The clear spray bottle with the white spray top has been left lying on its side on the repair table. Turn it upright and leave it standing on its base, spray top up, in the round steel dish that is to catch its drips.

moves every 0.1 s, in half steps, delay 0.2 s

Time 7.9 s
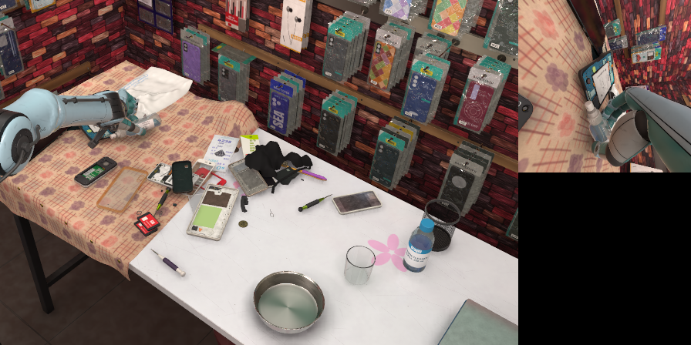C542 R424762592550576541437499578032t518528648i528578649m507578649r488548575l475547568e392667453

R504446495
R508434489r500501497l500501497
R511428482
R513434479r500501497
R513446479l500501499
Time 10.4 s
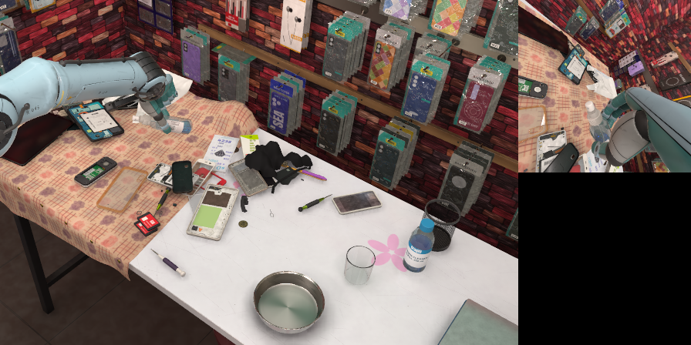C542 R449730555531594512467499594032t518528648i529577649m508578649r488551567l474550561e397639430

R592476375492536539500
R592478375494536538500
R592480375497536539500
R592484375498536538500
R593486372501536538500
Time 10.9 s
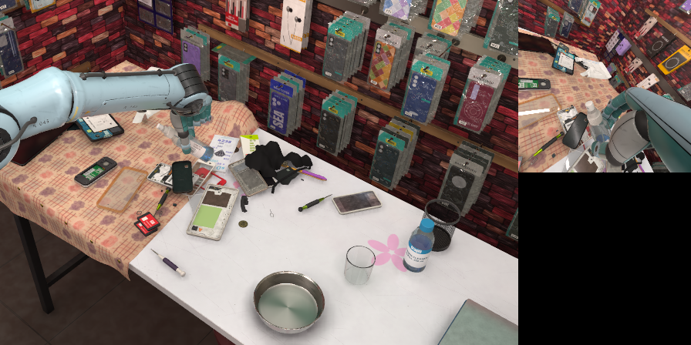C542 R468724528504600501494500600032t519528648i529577649m508578649r488551567l474550561e401636420

R593490372503536537500
R592492370504536536500
R592494370505536538500
R591496368507534537500
R591500368510534538500
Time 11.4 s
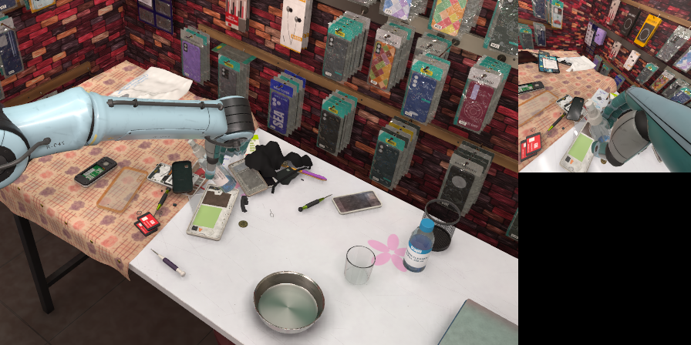C542 R485721504479598504519500598032t519528648i529577649m508578649r488551567l474550561e408636413

R591504368512534537500
R590510367513536536500
R590514367515536535500
R588518368519536533500
R587522369519536530500e571522451
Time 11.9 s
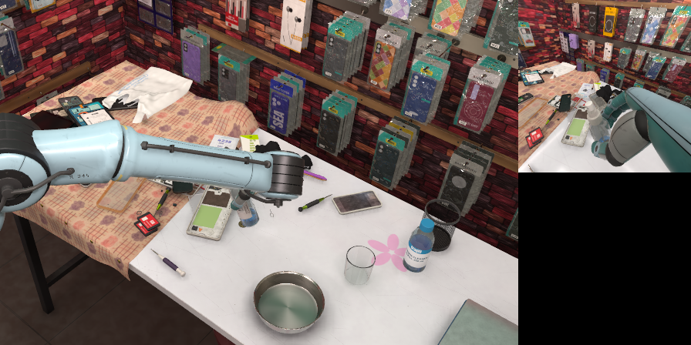C542 R502721479457589519541501591032t519528648i529577649m508578649r488551567l474550561e419639406

R585532370519536530500
R582542372521534529500
R575552384518528524500
R562562403514520517500
R544562432509512511500
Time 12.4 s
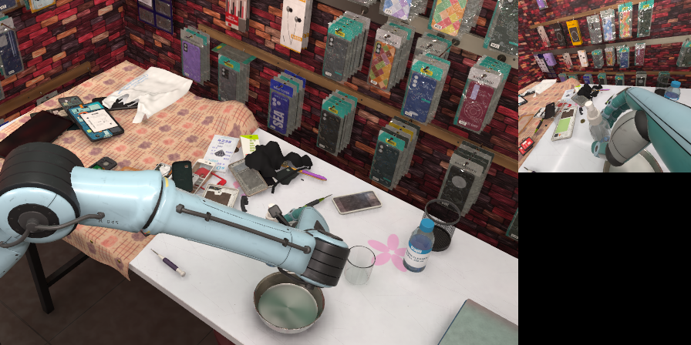C542 R518725454447574542562501578032t519528648i529577649m508578649r488551567l474550561e432644397

R527556458
R512538480t501522495i498489497m500490497
hold
hold
hold
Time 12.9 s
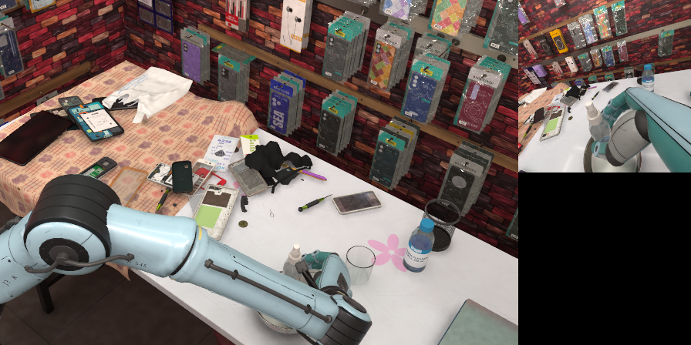C542 R527736441445566552569501572032t518528648i529577649m508578649r488551567l474550561e443651390

hold
hold
R500502500
R501506502
R501510502
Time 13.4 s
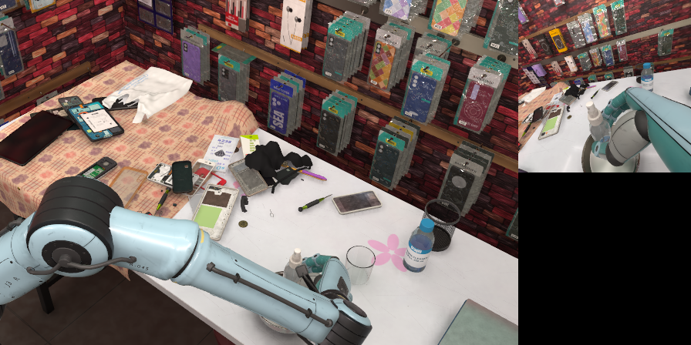C542 R527737440445566552569501572032t518528648i528577649m508579650r488551567l474550561e443651390

R500514504
R500514504
R500516504
R501514502
R501514502
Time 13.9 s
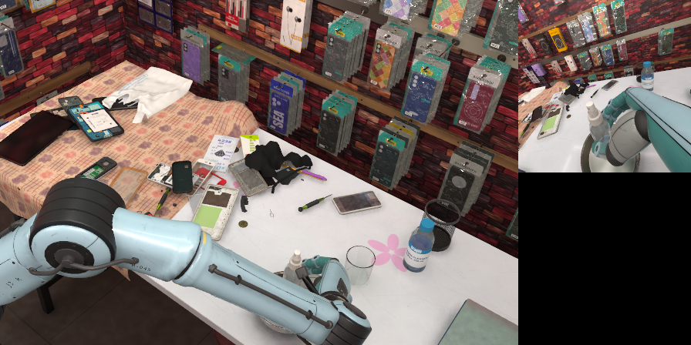C542 R527739441445566551569501572032t518528648i528577649m508579650r488551567l474550561e444652390

R501514502
R500514504
R500516504
R500516504
R499516503
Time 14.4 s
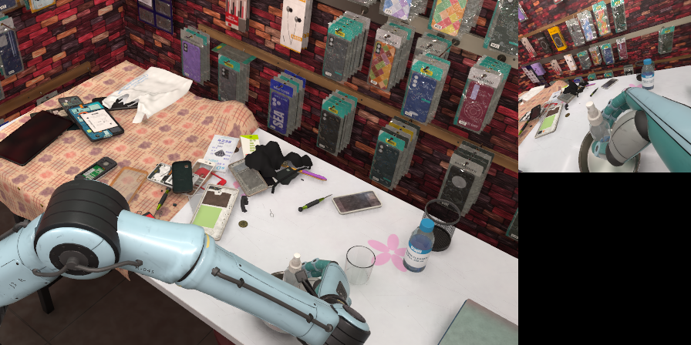C542 R527742441445566551569501572032t518528648i528577649m508579650r488551567l474550561e446653391

R501514502
R501514502t503521495m499489496
R500514500
R500514500
R500512500
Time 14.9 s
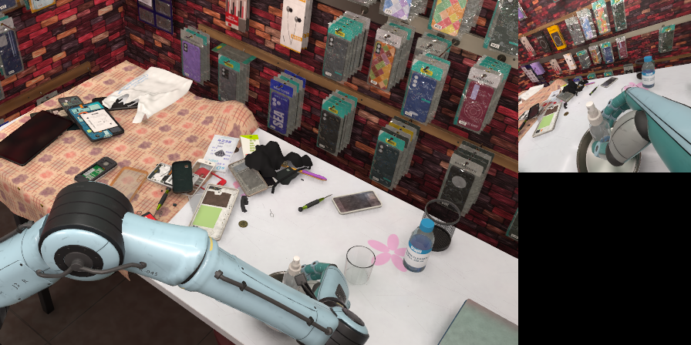C542 R528745442445566551569501572032t518528648i528577649m508579650r488551567l474550561e447654391

R500512500
R500510500
R500500500
hold
hold
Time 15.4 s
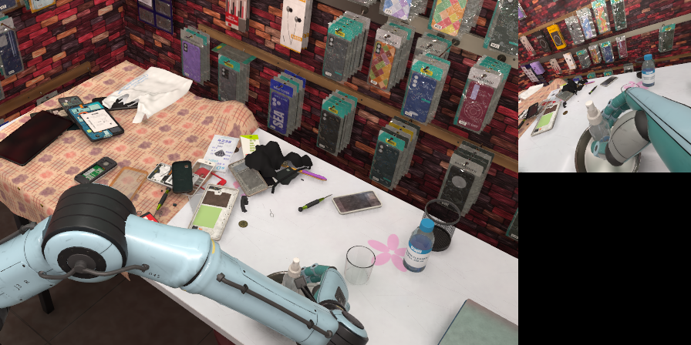C542 R528747442446566552569501572032t520528648i529577649m508578649r488551567l474550561e448655391

hold
hold
hold
R499500498t500516496i499492498m499492497
R499498498t500506499i499497499m500497499
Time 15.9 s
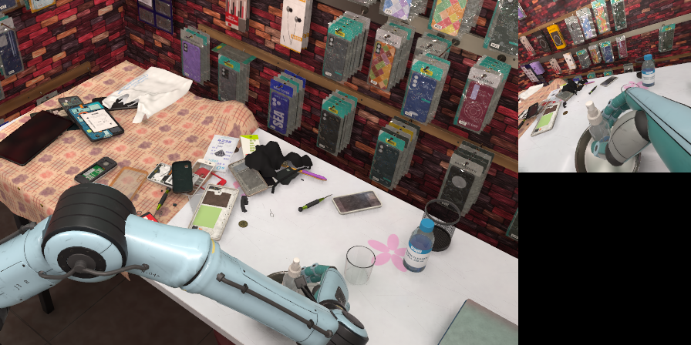C542 R528747442445566552569501572032t519528648i528577649m508578649r488551567l474550561e447655391

Rt500499500i500501500m500501500
hold
Rt501500500i500501500m500501500
R502498499t501500500i500501500m500501500
Rt501498500i500503500m500503500
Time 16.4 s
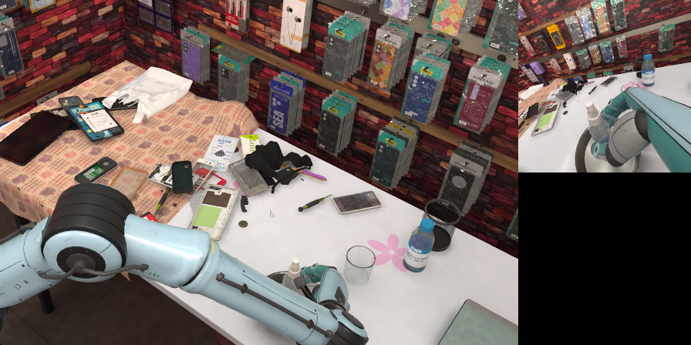C542 R528746442445566551569501572036t519526648i529579649m508580649r488551567l474550561e447654391

R504494495t500494500i500508500m500508500r500498503l500498502
R508488491t499492500i500511500m500511500r500499504l500499504
R516478484t499491500i500511500m500511500r500496505l501497505
R527462475t499491500i500511500m500510500r500499507l501499506
R538444465t499490500i500511500m500510500
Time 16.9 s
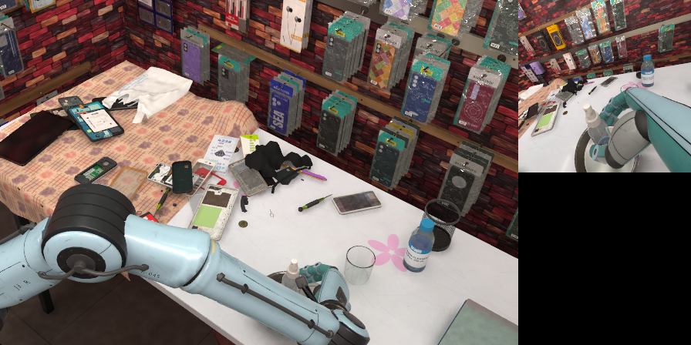C542 R528746442445566551569501572046t519522648i529585649m508586650r488550568l474548562e447654390

R546426456t500491500i500510500m500510500r500501504l500501503
R550414451r500500503l500500502
R547410453t500499500
R542410460
R532424468l501500501
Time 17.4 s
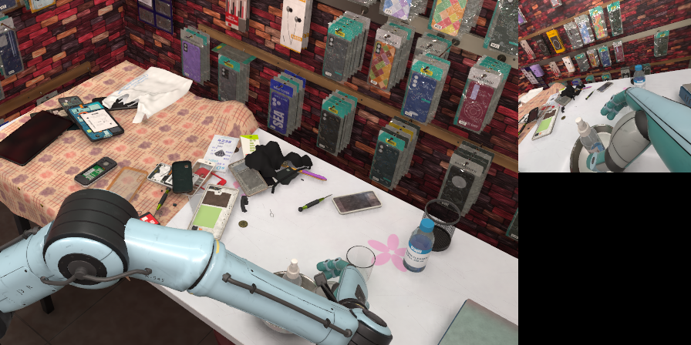C542 R535735435445566551569501572079t518507648i529604649m508604650r488548577l474547569e449655388

R525440475
R514462485
R508480493
hold
hold
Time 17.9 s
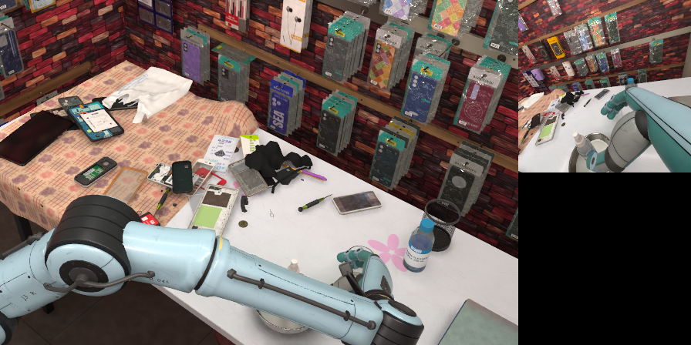C542 R542720428446566551569501572079t518507648i529604649m508604650r488548578l475547571e450655385

hold
hold
hold
hold
hold
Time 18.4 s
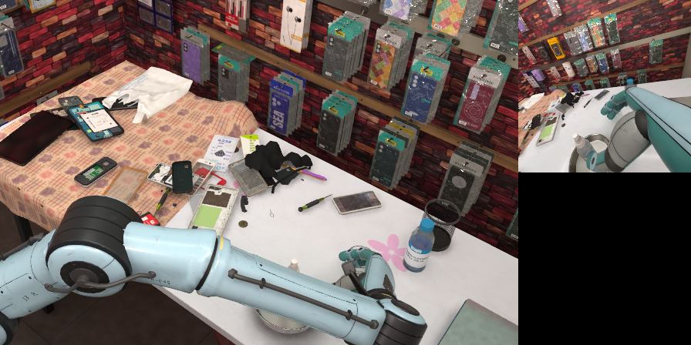C542 R542720428445566551569501572079t518507648i529604649m508604650r488548578l475547571e451655385

hold
hold
hold
hold
hold
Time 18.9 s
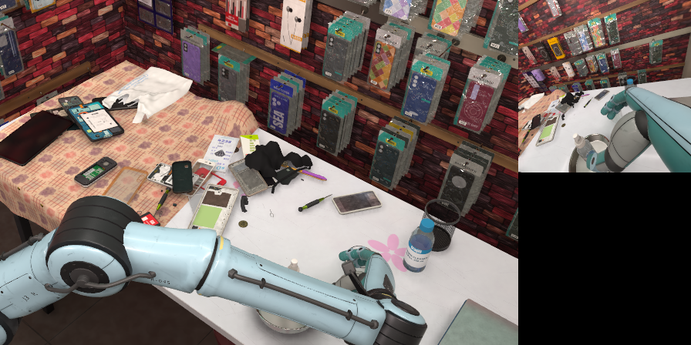C542 R542720428445566551569501572079t518507648i529604649m508604650r488548578l475547571e451655385

done
